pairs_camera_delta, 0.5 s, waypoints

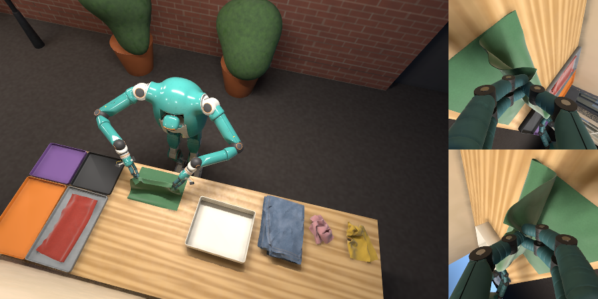R -588 179 1637, 33 89 32, -25 -24 94, 0, tips 0 -5 145, 12 6 145, -12 4 146. L -325 238 1621, -64 66 39, -45 8 -89, 0, tips 0 5 145, 12 -1 145, -12 -4 147. Base. Camera 2483, 5 -48 -87

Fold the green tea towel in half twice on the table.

R: position x=-13 y=+28 z=-85 rotation rx=+1.9 ry=+9.5 rz=-1.7 thumb thumb_x=+0 thumb_y=+24 thumb_z=-15 index index_x=+0 index_y=-19 index_z=-9 middle middle_x=+0 middle_y=-20 middle_z=-11 | L: position x=-13 y=+29 z=-87 rotation rx=+6.1 ry=-8.1 rz=+1.3 thumb thumb_x=+0 thumb_y=-24 thumb_z=-15 index index_x=+0 index_y=+17 index_z=-10 middle middle_x=+0 middle_y=+22 middle_z=-12 | base forward=+0 left=+0 turn_left=+0.0
